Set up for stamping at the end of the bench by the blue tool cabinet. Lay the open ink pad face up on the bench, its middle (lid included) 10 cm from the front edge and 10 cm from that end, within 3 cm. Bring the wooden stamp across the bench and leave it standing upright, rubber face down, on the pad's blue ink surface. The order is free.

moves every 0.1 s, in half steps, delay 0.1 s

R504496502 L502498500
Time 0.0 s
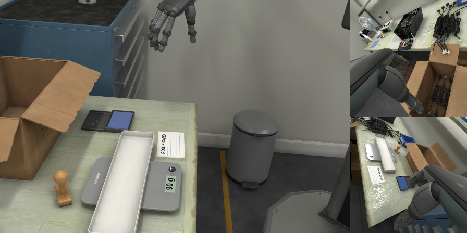C530 R504591519500600500427500432114t518487647i525624648m505625649r485625645l467623622e545505615 L585596327500600500574500568114t518513647i525376648m505376649r485375645l467377622e665595372

R498496500500498500500
R491498493500492502500
R482500484502486502500
R473502472502478502500
R464508463501472504500
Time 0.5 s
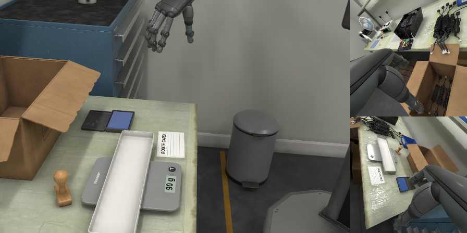C530 R502591518500600500429500430114t518487647i525624648m505625649r485625645l467623622e545512616 L585596327500600500574500568114t518513647i525376648m505376649r485375645l467377622e665595372

R455514456501466504500
R450522451501464504500
R448526449503462504500
R450532451503464506500
R454536454501464506500
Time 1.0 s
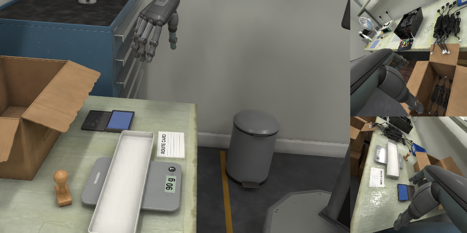C530 R491595508497600502450500414114t518487647i525624648m505625649r485625645l467623622e541545609 L585596327500600500574500568114t518513647i525376648m505376649r485375645l467377622e665595372

R455540456501466506500
R457544458501468506500 L504498501
R459546460501470504500
R460550463501474504500
R462552467501474504500
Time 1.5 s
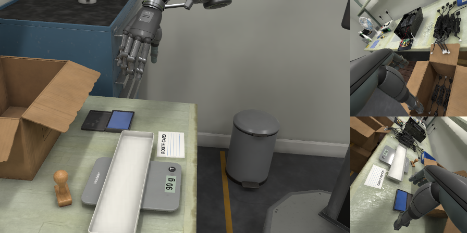C530 R482604500494600502470500405114t518487647i525624648m505625649r485625645l467623622e538566592 L585596327500600500574500568114t518513647i525376648m505376649r485375645l467377622e665595372

R464554469501476506500
R465558473501478504500
R467566478501480504500
R470568484499482504500
R473568488499486504500
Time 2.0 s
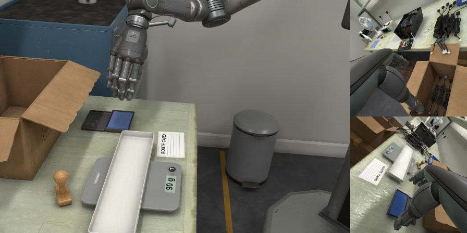C530 R473618493491600501489500401114t518487647i525624648m505625649r485625645l467623622e536578577 L585596327500600500574500568114t518513647i525376648m505376649r485375645l467377622e665595372

R479556493499490504500
R484544496499492504500
R492528497
hold
hold
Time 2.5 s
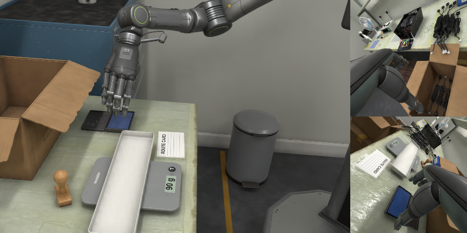C530 R469628491490599500496500400114t518487647i525624648m505625649r485625645l467623622e537584570 L585596327500600500574500568114t518513647i525376648m505376649r485375645l467377622e665595372

hold
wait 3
R504494501
hold
hold
hold
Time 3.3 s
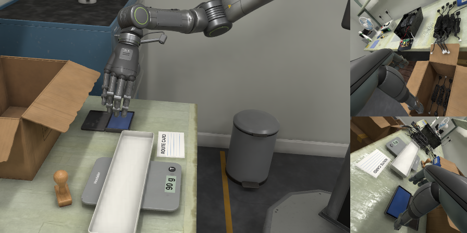C530 R469629491489599500496500400114t518487647i525624648m505625649r485625645l467623622e537584570 L585596327500600500574500568114t518513647i525376648m505376649r485375645l467377622e665595372

hold
R502500500
R500504500
R498506500
R498508498
R498510498
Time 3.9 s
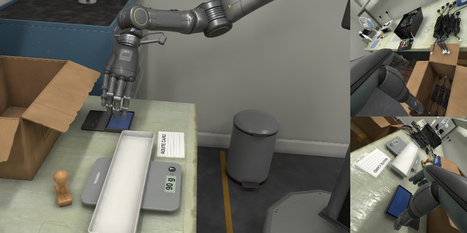C530 R468630491489599500496500400114t518487647i525624648m505625649r485625645l467623622e537584569 L585596327500600500574500568114t518513647i525376648m505376649r485375645l467377622e665595372

R498510498502500500500
R496510499
R496510499
R498510500
R500510500
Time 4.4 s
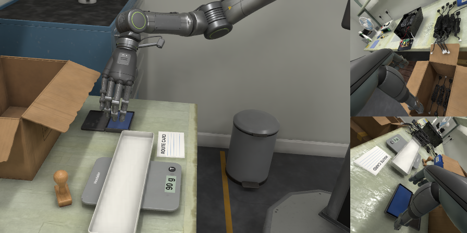C530 R467632491490599501496500400114t518487647i525624648m505625649r485625645l467623622e537585567 L585596327500600500574500568114t518513647i525376648m505376649r485375645l467377622e665595372

R500510500
R498512500
R498512500
R498512500
R500510500
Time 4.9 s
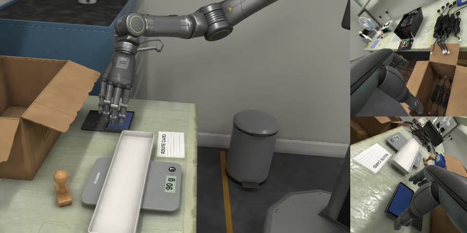C530 R466636491490599501496500400114t518487647i525624648m505625649r485625645l467623622e537586566 L585596327500600500574500568114t518513647i525376648m505376649r485375645l467377622e665595372

R500510500
R500510500500500500500
R500510500
R500512500
R500512500
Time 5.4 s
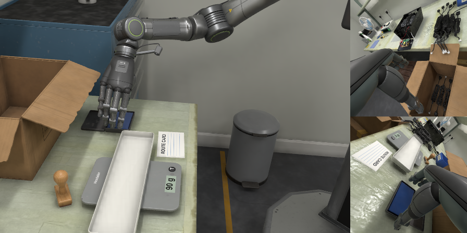C530 R466639491490599501496500400114t518487647i525624648m505625649r485625645l467623622e537587564 L585596327500600500574500568114t518513647i525376648m505376649r485375645l467377622e665595372

R502512500
R502510500
R502510500
R500512500
R500512500
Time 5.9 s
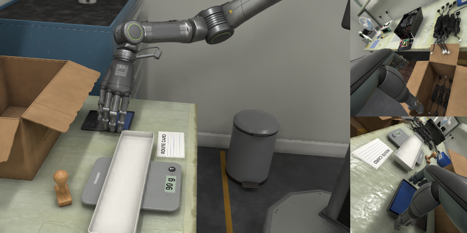C530 R465642491490599501496500400114t518487647i525624648m505625649r485625645l467623622e538588563 L585596327500600500574500568114t518513647i525376648m505376649r485375645l467377622e665595372

R502510500
R502508500
hold
hold
hold
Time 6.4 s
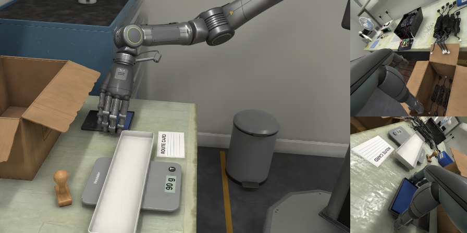C530 R465644491490599501496500400114t518487647i525624648m505625649r485625645l467623622e538589562 L585596327500600500574500568114t518513647i525376648m505376649r485375645l467377622e665595372

Rt500501500i500499500m500499500r500499500l500499500
Rt500504501i500496501m500495500r500496500l500497502
Rt500507501i500493501m500492500r500492500l500495503
Rt500508501m500490500r500490500l500493504
Ri500495500m500495500r500495500
Rt500504501i500499500m500501500r500499500l500498501
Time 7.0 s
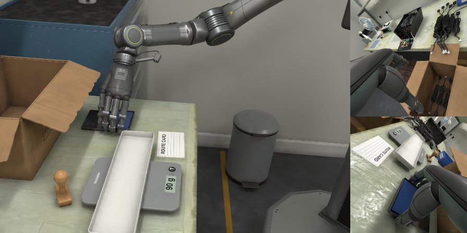C530 R465644491490599501496500400108t518492648i525618649m505617649r485617645l467616626e538589562 L585596327500600500574500568114t518513647i525376648m505376649r485375645l467377622e665595372

Rt500512502i500497501m500499500r500499500l500499500
Rt500520503i500493502m500497500r500498500
Rt499521503i500490502m500494500
Rt499521502i500488502m500493500r500496501
Rt499520502l500499501
hold
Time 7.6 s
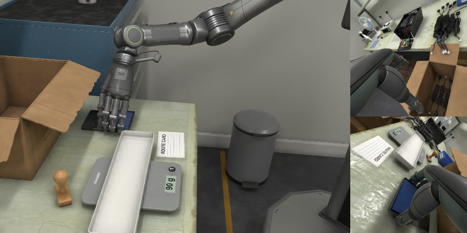C530 R465644491490599501496500400106t518495648i525618649m505618649r485618644l467614626e538589562 L585596327500600500574500568114t518513647i525376648m505376649r485375645l467377622e665595372

hold
hold
R504490499
R506482499
R510474501
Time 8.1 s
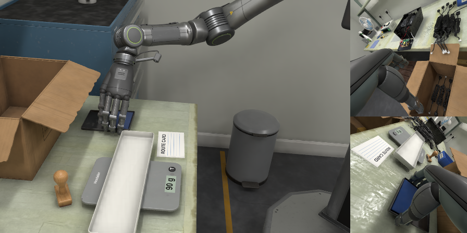C530 R465644491490599501496500400106t518495648i525618649m505618649r485618645l467613627e538589562 L585596327500600500574500568114t518513647i525376648m505376649r485375645l467377622e665595372

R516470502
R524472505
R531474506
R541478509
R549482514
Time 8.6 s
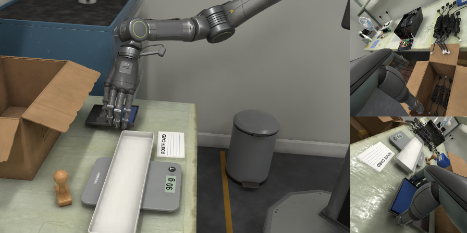C530 R469639492489599501496500400106t518495648i525618649m505618649r485618645l467613627e539588566 L585596327500600500574500568114t518513647i525376648m505376649r485375645l467377622e665595372

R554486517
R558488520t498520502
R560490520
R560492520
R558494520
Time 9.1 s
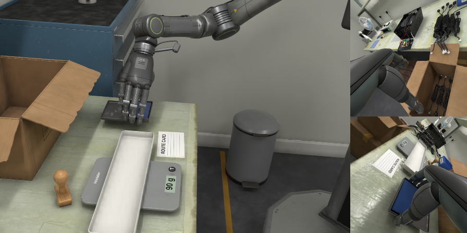C530 R480636495489599501496500400106t518495648i525618649m505618649r485618645l467613627e545589576 L585596327500600500574500568114t518513647i525376648m505376649r485375645l467377622e665595372

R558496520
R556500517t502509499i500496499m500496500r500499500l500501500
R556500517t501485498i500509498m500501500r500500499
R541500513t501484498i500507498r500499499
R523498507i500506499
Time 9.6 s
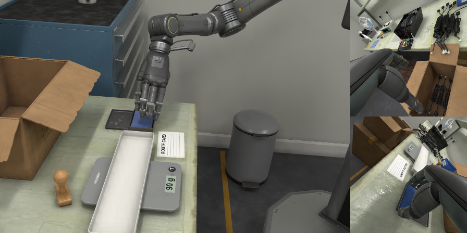C530 R491636499489599501496500400077t518514650i525607650m505610649r485614645l467613628e551589586 L585596327500600500574500568114t518513647i525376648m505376649r485375645l467377622e665595372

Rl500502499
hold
R502498500500500500500t500498500i500501500m500501500r500501500l500503499
R500496498t500495500i500504500m500505500r500505500l500506497
R496496498500500500500t500492500i500507500m500508500r500508500l499508496
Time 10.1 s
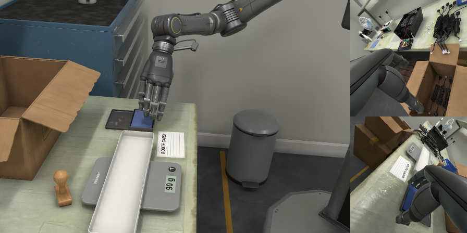C530 R493636500490599501496500400097t518498648i525613649m505613649r485613644l467613627e553589588 L585596327500600500574500568114t518513647i525376648m505376649r485375645l467377622e665595372

R491496495500500498500t500490499i500509499m500510500r500510500l500508496
R489498494501498496500i500507499m500508500
R489498493r500505500l500503498
R489498493499498496500r500502500
R489498494
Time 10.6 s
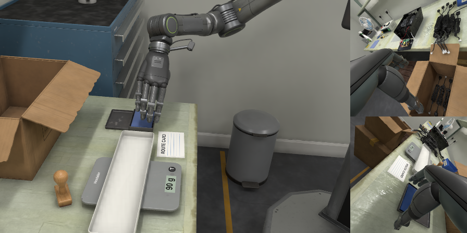C530 R491636499491600501497501400114t518488647i525624648m505625649r485625644l467621623e551589585 L585596327500600500574500568114t518513647i525376648m505376649r485375645l467377622e665595372

R489496494
R489498494500500498500
R489498494500500498500
R489498494501500496500
R487498494
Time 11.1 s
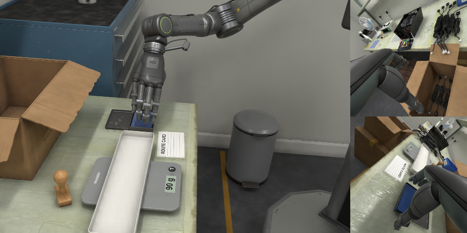C530 R489637498493600500497500400114t518487647i525624648m505625649r485625644l468619624e549589583 L585596327500600500574500568114t518513647i525376648m505376649r485375645l467377622e665595372

R489498493500498498500
R489500494500498498500
R491500495
R489498494498500498500
R489498494
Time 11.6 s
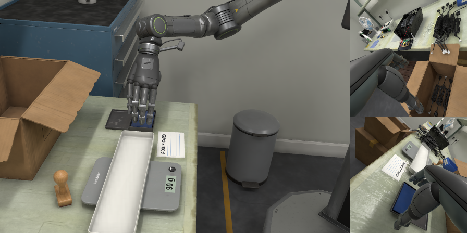C530 R485637496496600500498500400114t518487647i525624648m505625649r485625644l468619624e546589579 L585596327500600500574500568114t518513647i525376648m505376649r485375645l467377622e665595372

R489500494
R488502496
R490504497
R490506497
R492508497
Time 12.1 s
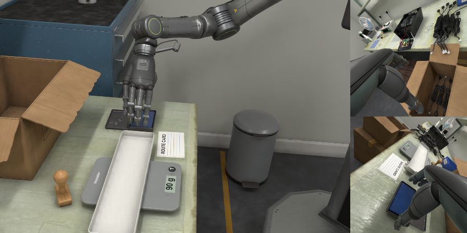C530 R483638495497600500498500400114t518487647i525624648m505625649r485625644l468619624e545589576 L585596327500600500574500568114t518513647i525376648m505376649r485375645l467377622e665595372

R494510497
R496510499
R498512500
R500512500
R502512500
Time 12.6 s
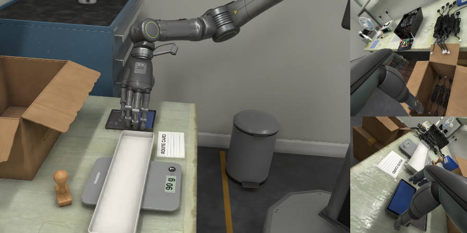C530 R481641495497600500498500400114t518487647i525624648m505625649r485625644l468619624e545590574 L585596327500600500574500568114t518513647i525376648m505376649r485375645l467377622e665595372

R502510500
R502510500
R502510500
R502508500
R504504501
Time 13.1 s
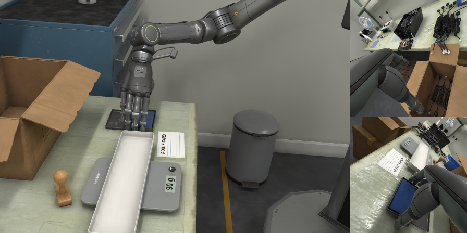C530 R481644495496600500498500400114t518487647i525624648m505625649r485625644l468619624e545591573 L585596327500600500574500568114t518513647i525376648m505376649r485375645l467377622e665595372

hold
hold
hold
R502498498t500505501i500496501m500498500r500498500l499497502
R502500498t500509501i500493501m500495500r500494500l499495502
Rm500491500r500491500
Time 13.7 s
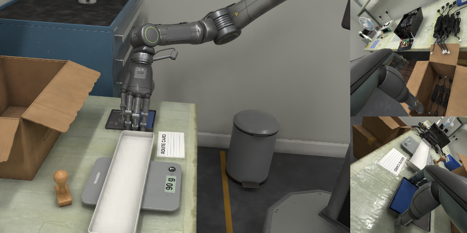C530 R481644495496600500498500400114t518490648i525622649m505624649r485624644l467617625e546591573 L585596327500600500574500568114t518513647i525376648m505376649r485375645l467377622e665595372

Rt500503500m500495500r500494500
Rt500504501m500501500r500496500l500502499
Rt500509502i500497501r500498500
Rt500513503i500496502m500501501
Ri500495502m500499501
Rt500512501i500492501m500496500r500497501l500499501
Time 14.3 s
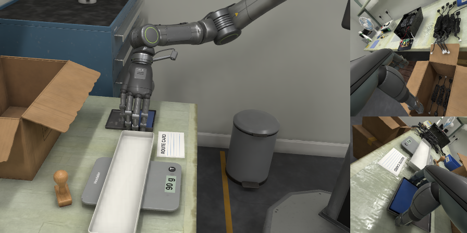C530 R481644495496600500498500400108t518495648i525620649m505621649r485618644l467616626e546592573 L585596327500600500574500568114t518513647i525376648m505376649r485375645l467377622e665595372

Rt500511501
R502498502m500497500r501497501
R503498506
R507498511
R508498517
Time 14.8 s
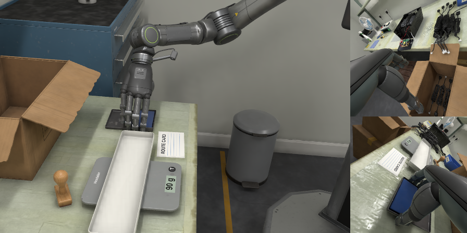C530 R481644495496600500498500400107t518495648i525618649m505619649r485618645l467615627e546591573 L585596327500600500574500568114t518513647i525376648m505376649r485375645l467377622e665595372

R511498522
R513496524
R517496524
R519496523
R523498521
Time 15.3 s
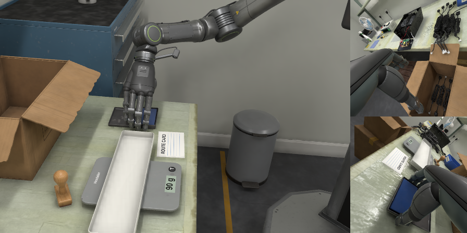C530 R483644499496600500498500400107t518495648i526618649m505619649r485618645l467615627e547590578 L585596327500600500574500568114t518513647i525376648m505376649r485375645l467377622e665595372

R524498519
R528498518
R528498514500502498500
R531498512
R533496510
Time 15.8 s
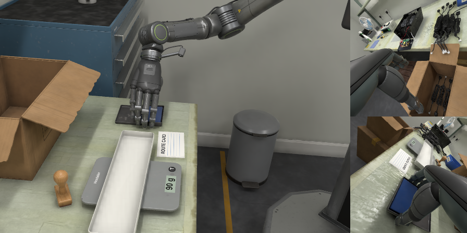C530 R487644503496600500498500400106t518495648i526618649m505619649r485618645l467615627e550590584 L585596327500600500574500568114t518513647i525376648m505376649r485375645l467377622e665595372

R533496508500502500500
R533496506
R531496506
R533498506
R532498504
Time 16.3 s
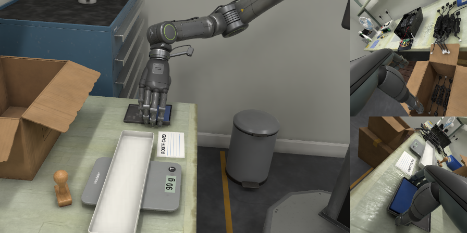C530 R494644505497600500496500400106t518495648i526618649m505619649r485618645l467615627e554589589 L585596327500600500574500568114t518513647i525376648m505376649r485375645l467377622e665595372

R534498504
R534498502
R534498502
R532498500
R533498498
